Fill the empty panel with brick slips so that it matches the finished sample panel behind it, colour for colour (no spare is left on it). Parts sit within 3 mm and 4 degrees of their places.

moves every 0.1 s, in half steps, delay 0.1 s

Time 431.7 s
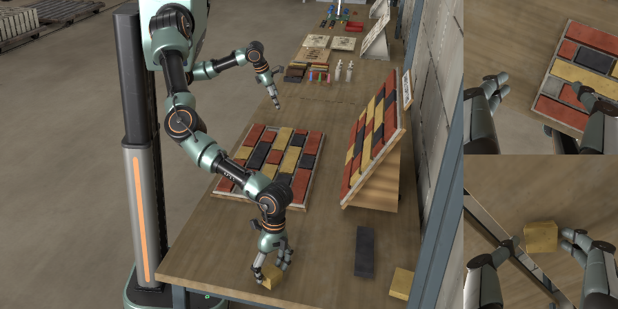C528 R530724498501600501572498569065t500458646i512541647m488540646e473641546 L550697732540591509507507400102t500560646i512441647m488441647e454669740

Rt500508500i500492500m500491500
Rt500512500i500488500m500488500
Rt500512500i500488500m500488500
Rt500504499i500497500m500498500
R496496502t500511497i500493498m500493498
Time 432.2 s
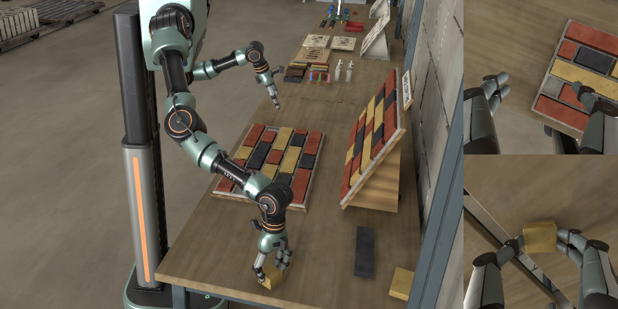C528 R531724498501600501572498569047t500467646i512531647m488531647e473641546 L550697732540591509507507400102t500560646i512441647m488441647e454669740

Rt500522493i500485496m500484496
Rt500528490i500479494m500479494
hold
Rt500528490i500476494m500476494
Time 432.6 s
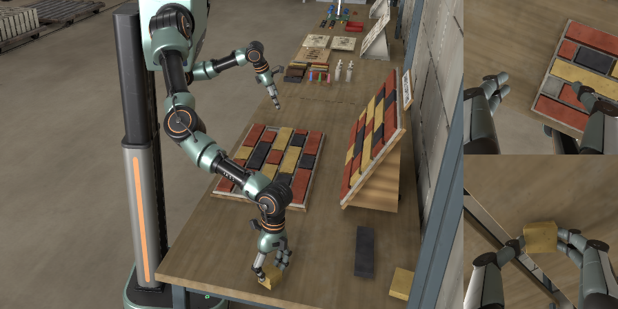C528 R530724498501600501572498569044t500470645i512531646m488531646e473641546 L550697732540591509507507400102t500560646i512441647m488441647e454669740

Ri500476493
hold
Rm500476493
hold
R499488502
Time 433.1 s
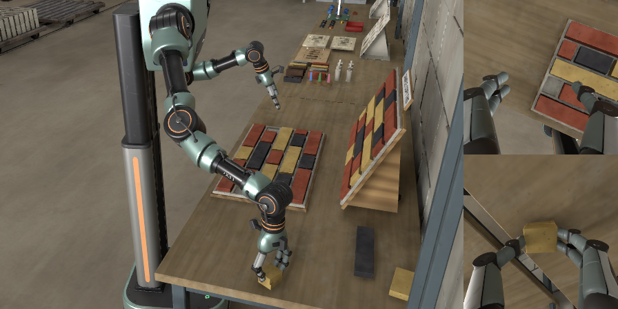C528 R530724498501600501572498569044t500470645i512531646m488530646e473641546 L550697732540591510507507401102t500560646i512441647m488441647e454669740

R498474503
R497458512
R494448529500502500500
R489454557500508500500
